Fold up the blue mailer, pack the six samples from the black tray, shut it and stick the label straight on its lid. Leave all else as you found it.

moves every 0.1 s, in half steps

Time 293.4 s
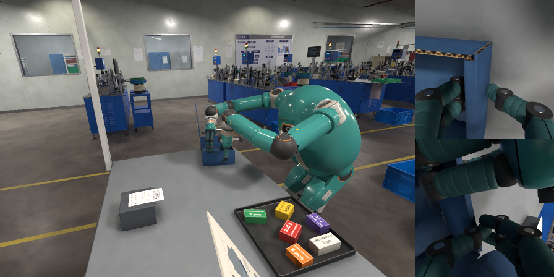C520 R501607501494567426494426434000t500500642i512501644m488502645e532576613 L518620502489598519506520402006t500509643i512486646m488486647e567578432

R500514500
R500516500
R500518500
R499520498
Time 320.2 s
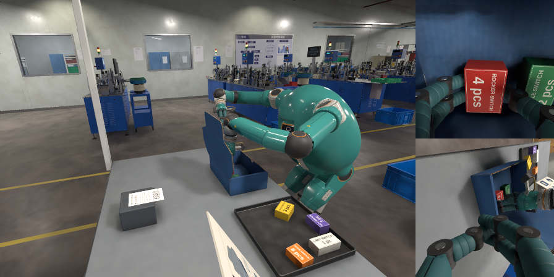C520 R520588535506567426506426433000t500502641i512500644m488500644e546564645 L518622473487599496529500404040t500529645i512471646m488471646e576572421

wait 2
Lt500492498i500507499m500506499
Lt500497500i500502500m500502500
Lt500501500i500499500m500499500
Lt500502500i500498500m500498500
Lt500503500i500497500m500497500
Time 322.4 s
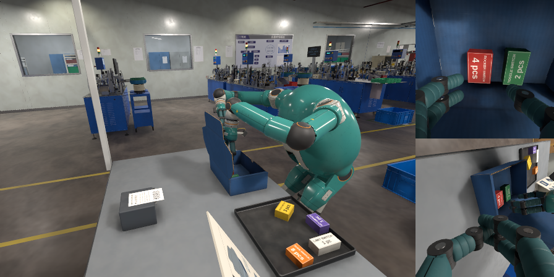C520 R520588535506567426506426434000t500502641i512500644m488500644e546564645 L520605472487599496530500405054t500536646i512465647m488465646e576564420

L537474443500490497500i500499500m500499500
L546484431500488497500
L547488425502488499500t500501500
L545496427502486496500
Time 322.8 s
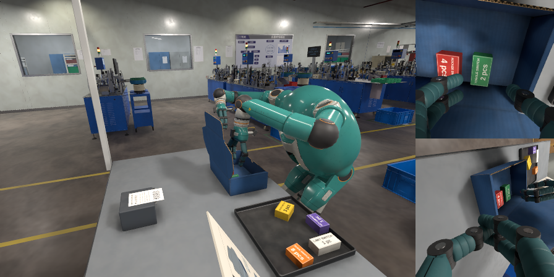C520 R520587535506567426506426434000t500502641i512500644m488500644e546564645 L530600455488599496539501408055t500537646i512465647m488464646e589559410

L543500431504480495500
L541502432504478495500
L541502432502476496500i500499500m500499500
L541502432502476496500
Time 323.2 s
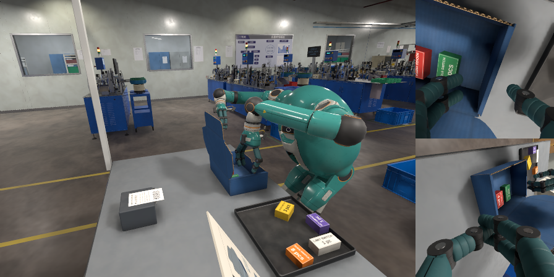C520 R520588535506567426506426434000t500502641i512500644m488500644e546564645 L539601441492600496554501416056t500537646i512464647m488464646e604554403

L541502432504478495500t500501500
L541502432504478495500i500499500m500499500
L540502433504478495500
L538506434502480496500
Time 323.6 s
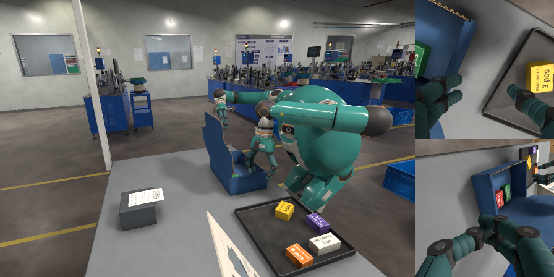C520 R520588535506567426506426434000t500502641i512500644m488500644e546564645 L548601426496600498567501426057t500538645i512464646m488464646e619547401

L538512434502482496500i500499500m500499500
L539518436502484496500
L541524437502484496500
L541530437500484497500
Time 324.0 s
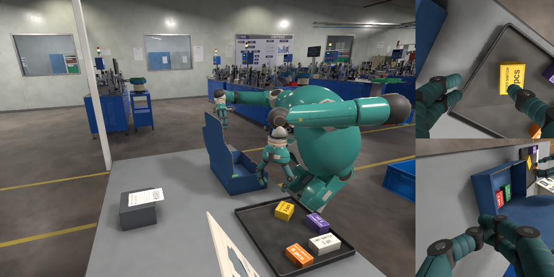C520 R520588535506567426506426434000t500502641i512500644m488500644e546564645 L557606412499600500576501435058t500538645i512463646m488463646e630539401

L539532439500486497500t500501500i500499500
L531528452502488499500
L521520467502492499500
L511510484
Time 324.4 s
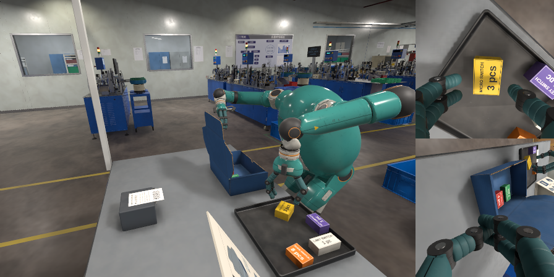C520 R520588535506567426506426433000t500502641i512500644m488500644e546564645 L563611403500600501580500440059t500539645i512463646m488463646e635534403

L502504496500498500500
hold
L500500500
Li500501500
L502506499
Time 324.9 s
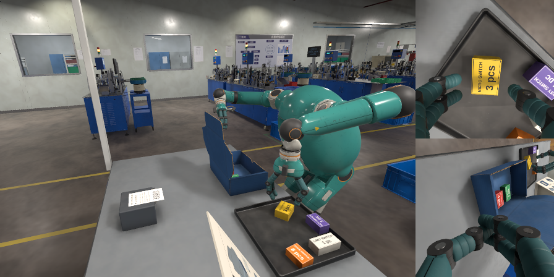C520 R520588535506567426506426433000t500502641i512500644m488500644e546564645 L563611403500600501581500441059t500539645i512463646m488463646e635534403

L502514499t500499500
L503526498499500498500t500496500i500503500m500503500
L502534496t500497500i500502500m500502500
L500536497t500496500i500503500m500503500
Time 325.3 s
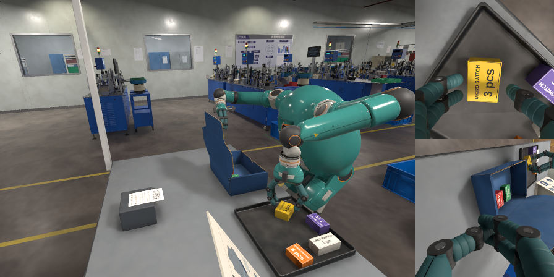C520 R520588535506567426506426433000t500502641i512500644m488500644e546564645 L563617402501600500581500441054t500536646i512465646m488465646e634536403

L502534499498500501500t500499500i500501500m500501500
L500528500t500501500
L500520500t500501500
L500510500
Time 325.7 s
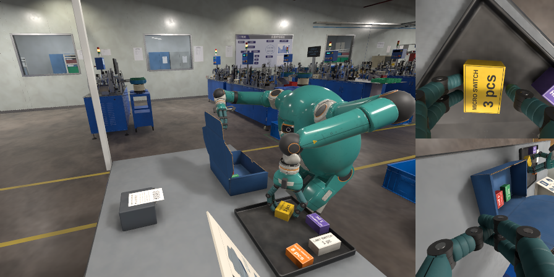C520 R520588535506567426506426433000t500502641i512500644m488500644e546564645 L563623402500600499581499441053t500536646i512465646m488465646e633537402

hold
hold
Lt500496500i500504500m500504500
Lt500492500i500507500m500507500
Lt500496500i500503500m500503500
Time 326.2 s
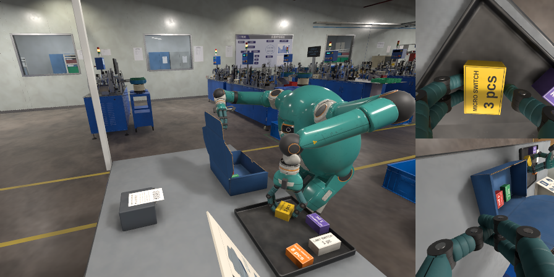C520 R520588535506567426506426433000t500502641i512500644m488500644e546564645 L563623402500600499581500441045t500531646i512469647m488469646e633537402

Lt500497500i500503500m500502500
Li500505500m500505500
Lm500505500
Li500500499m500505500
Lt500495499i500502500m500501500
Lt500490498i500505499m500503499
Lt500487496i500508498m500506498
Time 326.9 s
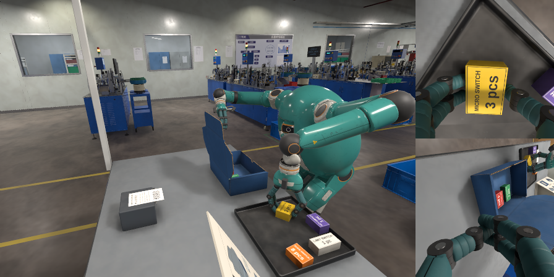C520 R520588535506567426506426433000t500502641i512500644m488500644e546564645 L563623402500600499581500441041t500529646i512471647m488471647e633537402

Lt500488497m500508498
L500498500i500510498m500509498
L498484501
L498466501
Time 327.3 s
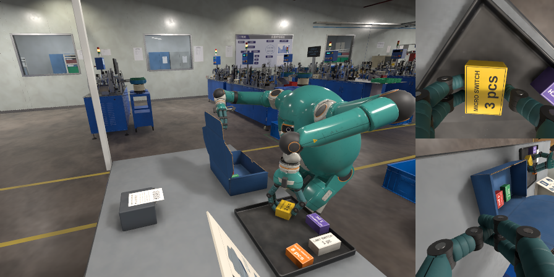C520 R520588535506567426506426433000t500502641i512500644m488500644e546564645 L563620402500600500581500441040t500529645i512471647m488471647e633537402

L498452504500504500500
L496442511500510500500
L487442532500516500500
L478450551500520500500
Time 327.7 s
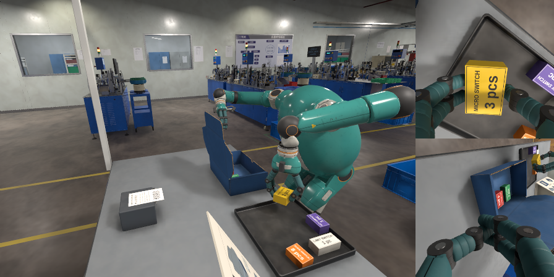C520 R520588535506567426506426433000t500502641i512500644m488500644e546564645 L561609407500600499575500434040t500529645i512472647m488471647e635534403

L474460562502522499500
L471466564502524499500
L473470568500524500500
L473472570500524500500e455530493
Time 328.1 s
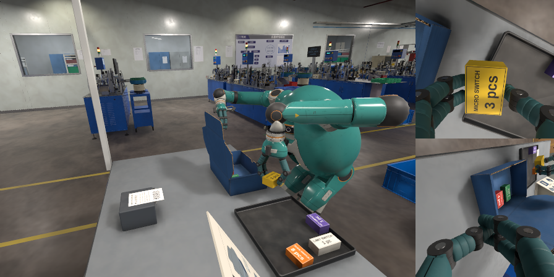C520 R520588535506567426506426433000t500502641i512500644m488500644e546564645 L555601421500600500563500422040t500529645i512472647m488471647e628540401

L473476570500526500500
L471482572500526500500
L473492570502522499500
L471496569502520499500
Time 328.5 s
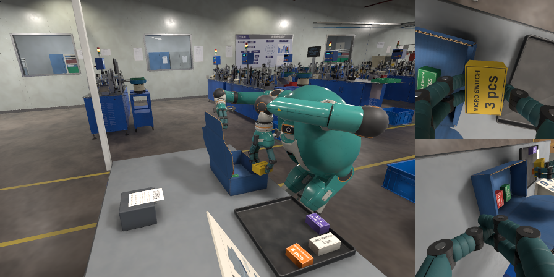C520 R520588535506567426506426433000t500502641i512500644m488500644e546564645 L549598437500600500547500412040t500529645i512472647m488471647e616547401

L471498569500518500500
L470500570500518500500
L470500570500518500500
L471500572500516500500
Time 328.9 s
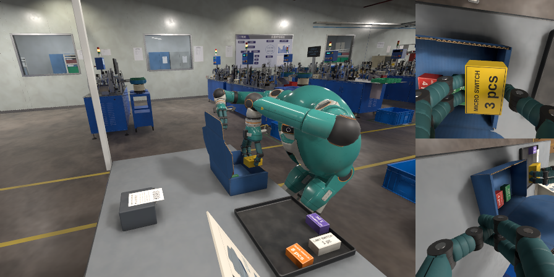C520 R520588535506567426506426433000t500502641i512500644m488500644e546564645 L544598450500600499537499407040t500529645i512472647m488471647e601555404

L474500572501514502500
L476502575503510500500e436512535
L476506578e437496539
L475512581500502500500e437496542
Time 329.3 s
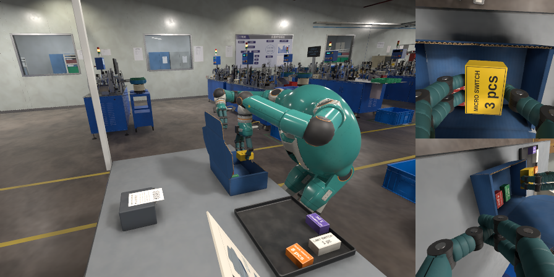C520 R520588535506567426506426433000t500502641i512500644m488500644e546564645 L537599468500600500529500404040t500529645i512472647m488471647e586557412

L481520569
L485526554
L491548532
R500500500 L496568518
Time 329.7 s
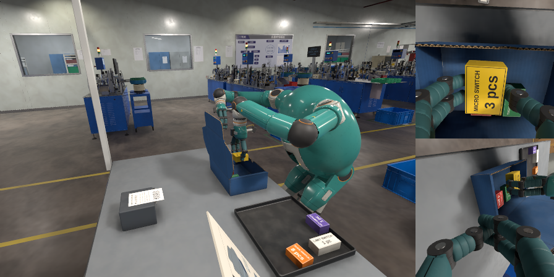C520 R520588535506567426506426433000t500502641i512500644m488500644e546564645 L534607478500600500529500404040t500529645i512472647m488471647e577561418

L499576508
L498574501
L499558498
L499540498
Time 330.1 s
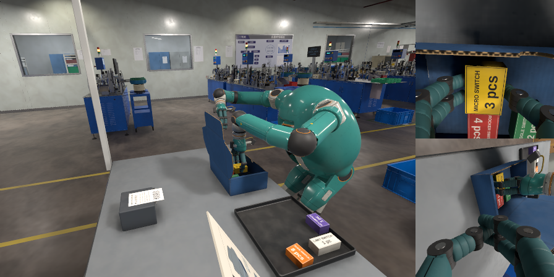C520 R520588535506567426506426433000t500502641i512500644m488500644e546564645 L534621479500600500529500404040t500529645i512472647m488471647e578569419

L500520500
hold
hold
Lt500492498i500507498m500507498
Lt500497500i500502500m500502500
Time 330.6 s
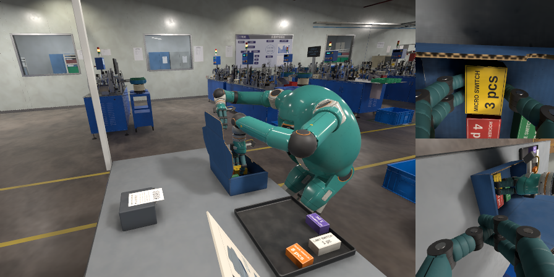C520 R520588535506567426506426433000t500502641i512500644m488500644e546564645 L534623479500600500529500404040t500529645i512472647m488471647e578570419

Lt500501500i500499500m500499500
Lt500502500i500498500m500498500
Lt500503500i500497500m500496500
Lt500504500i500496500m500496500
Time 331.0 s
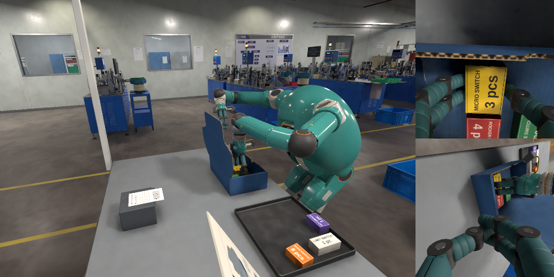C520 R520588535506567426506426433000t500502641i512500644m488500644e546564645 L534623479500600500529500404046t500532646i512469647m488469647e578570419

hold
hold
hold
hold
L500484500
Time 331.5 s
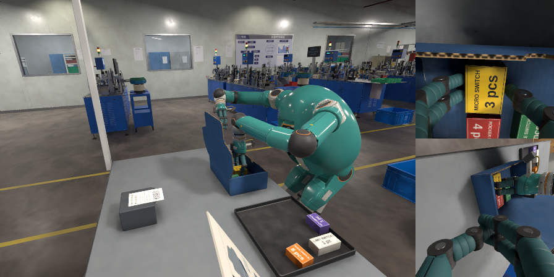C520 R520588535506567426506426433000t500502641i512500644m488500644e546564645 L534623479500600500529500404051t500534646i512466647m488466647e578570419

L500464500
L502440499
L505424496
L506428488500494500500
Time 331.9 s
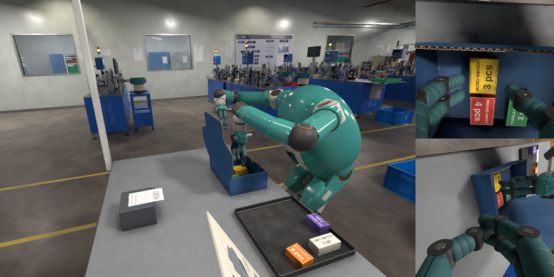C520 R520588535506567426506426433000t500502641i512500644m488500644e546564645 L535609478500600500530500404051t500534646i512466647m488466647e578564418

L508444474500488500500e516462485
L515462449499482498500
L518474427499476498500
L520486413500472500500
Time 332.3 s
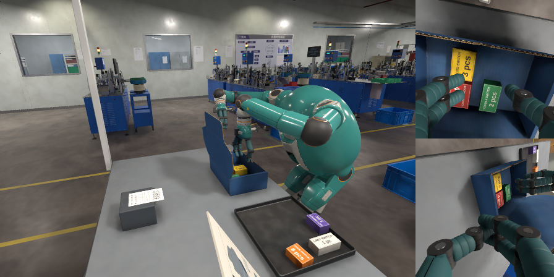C520 R520588535506567426506426434000t500502641i512500644m488500644e546564645 L538601466500600500544500410051t500534646i512466647m488466647e585558413

L522492409500472500500
L521494414500470500500
L518494424500468500500
L515496429500466500500
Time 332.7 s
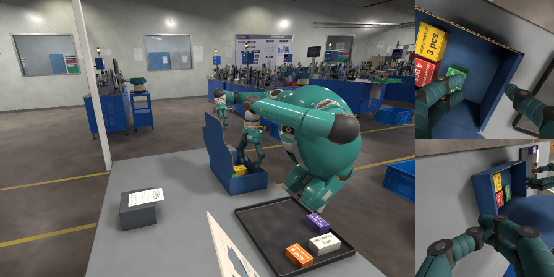C520 R520588535506567426506426434000t500502641i512500644m488500644e546564645 L542600448500600500563500423051t500534646i512466647m488466647e600553405

L513498430500464500500
L511498432500464500500
L513498433499466498500
L511498434499466498500
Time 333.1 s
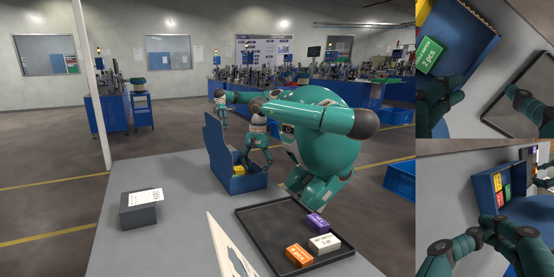C520 R520588535506567426506426434000t500502641i512500644m488500644e546564645 L545600433500600500581500442051t500534646i512466647m488466647e611549402

L513500433500466500500
L514500432500466500500
L513500430500466500500
L513502430498466501500
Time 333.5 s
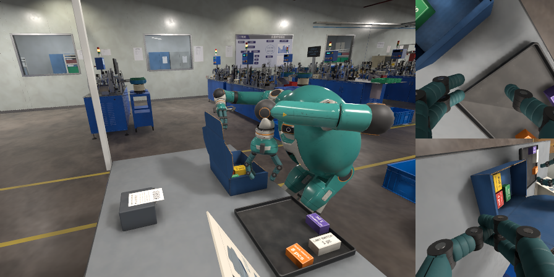C520 R520588535506567426506426434000t500502641i512500644m488500644e546564645 L548600418500600500594500465051t500534646i512466647m488466647e619545401

L512504429498466501500
L511504427500466500500
L511506427500464500500
L512508426500464500500
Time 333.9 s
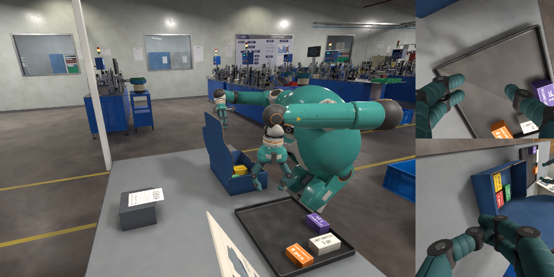C520 R520588535506567426506426434000t500502641i512500644m488500644e546564645 L550601403500600501600500490051t500534646i512466647m488466647e624543401

L513510428499466498500
L514510425497466500500
L513510423498466501500
L513510423500468500500
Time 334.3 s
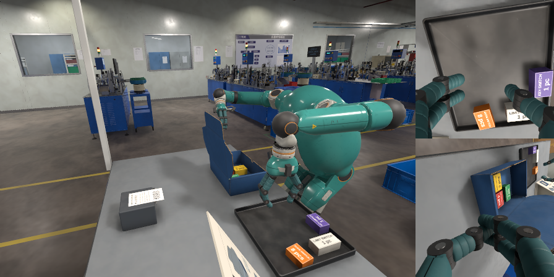C520 R520588535506567426506426434000t500502641i512500644m488500644e546564645 L553603386500600500599500516051t500534646i512466647m488466647e626542401

L513512423500472500500
L514518422498476501500
L514522422498478501500
L516524421497478500500e483514498
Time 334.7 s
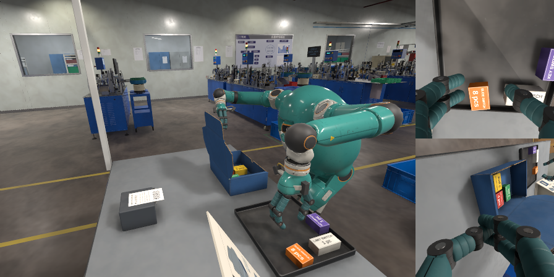C520 R520588535506567426506426433000t500502641i512500644m488500644e546564645 L556607369500600501594500534051t500534646i512466647m488466647e625545400

L514526422499478498500e474518499
L511520437500484500500
L506516458500490500500
L503506478497494500500
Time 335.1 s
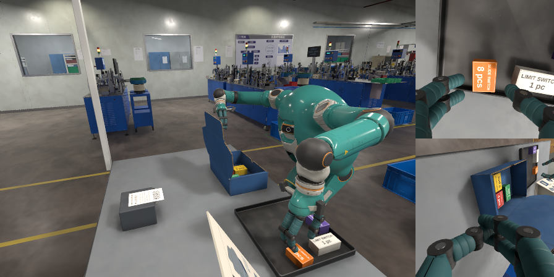C520 R520588535506567426506426433000t500502641i512500644m488500644e546564645 L558611357500600501590499544051t500534646i512466647m488466647e620549400

hold
L500500500
hold
L500502500m500501500
L498508501
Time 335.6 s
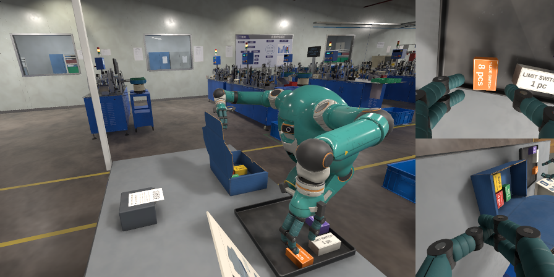C520 R520588535506567426506426433000t500502641i512500644m488500644e546564645 L558611357500600500590500545051t500534646i512466647m488466647e619549400

L497514502t500499500i500501500
L497526502
L497534502501500502500m500501500
L496538501
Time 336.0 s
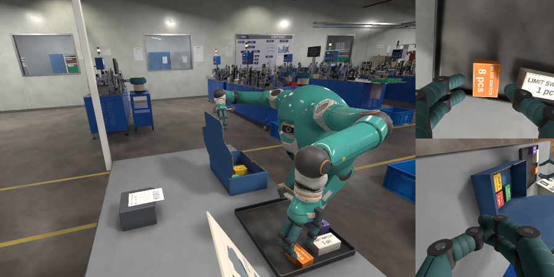C520 R520588535506567426506426433000t500502641i512500644m488500644e546564645 L558616358500600500590500544050t500534646i512467647m488467647e619551400

L497536500
L500530500
L502520499
L500510500
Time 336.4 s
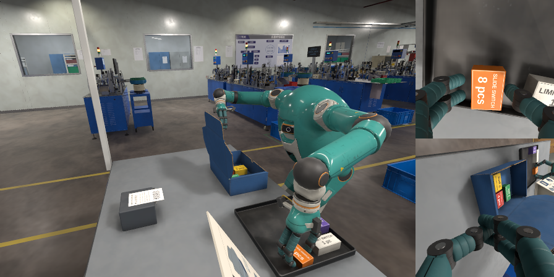C520 R520588535506567426506426433000t500502641i512500644m488500644e546564645 L558623357500600500590500544049t500534646i512467647m488468647e618553400

hold
hold
Lt500496500i500505500m500504500
Lt500492500i500508500m500507500
Lt500496499i500503499m500503499
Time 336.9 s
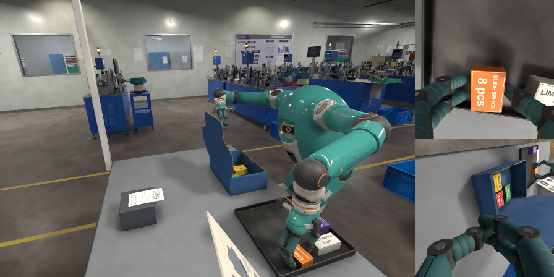C520 R520588535506567426506426433000t500502641i512500644m488500644e546564645 L557623357500600500590500544043t500531646i512471647m488470647e618553400

Lt500497500i500503500m500503500
Lt500498500i500505500m500505500
Lt500500501i500505500
Li500501500m500501500
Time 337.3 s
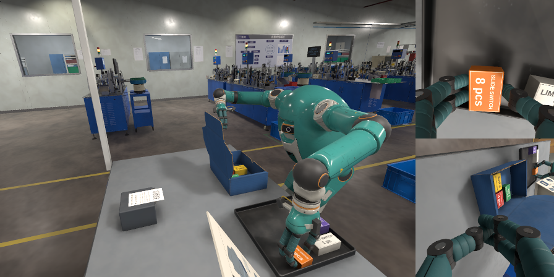C520 R520588535506567426506426433000t500502641i512500644m488500644e546564645 L557623357500600500590500544038t500529646i512474647m488474647e618553400

Lt500494498i500502499m500501499
Lt500489497i500504499m500504499
Lt500487496i500508498m500507498
Lm500508498
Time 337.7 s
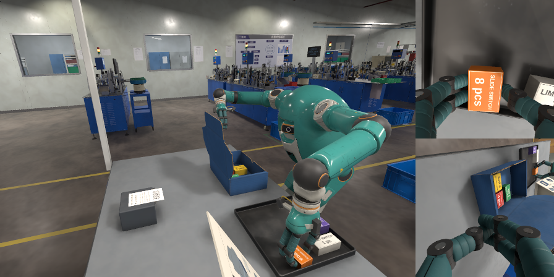C520 R520588535506567426506426433000t500502641i512500644m488500644e546564645 L557623357500600500590500544036t500527645i512474647m488474647e618553400

L501498502i500510497m500510497
L501484502m500510498
L500466500m500509498
L501452502500504500500
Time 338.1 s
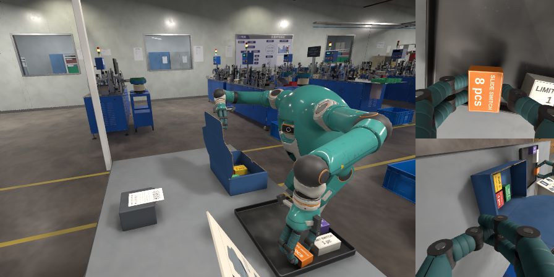C520 R520588535506567426506426433000t500502641i512500644m488500644e546564645 L557620358500600500590500544035t500527645i512474646m488474646e619552400

L500446507500512500500
L499454528500524500500
L498464551500532500500
L499472566500534500500
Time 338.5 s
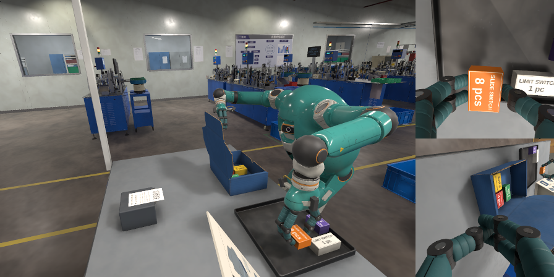C520 R520588535506567426506426433000t500502641i512500644m488500644e546564645 L557610364499600500595501530035t500527645i512474646m488474646e623547400

L497476572500534500500
L494480572500534500500
L491482569502536499500
L491482569502536499500
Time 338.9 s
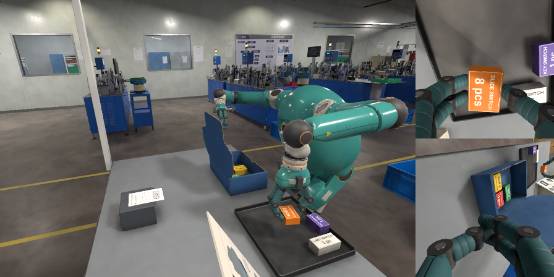C520 R520588535506567426506426433000t500502641i512500644m488500644e546564645 L556605379500600500600500504035t500527645i512474646m488474646e628542401

L489480568500534500500
L488482571500534500500
L489486573502536499500
L489486573502536499500
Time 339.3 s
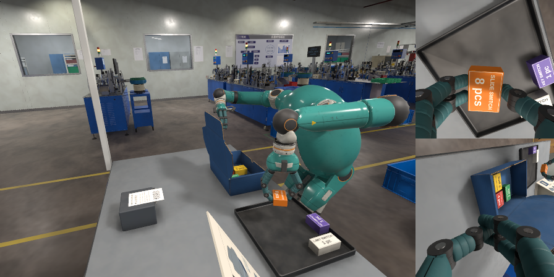C520 R520588535506567426506426433000t500502641i512500644m488500644e546564645 L554601394500600499597500477035t500527645i512474646m488474646e628540401

L487488572502534499500
L487488572500534500500
L487490572500536500500
L488492571502536499500
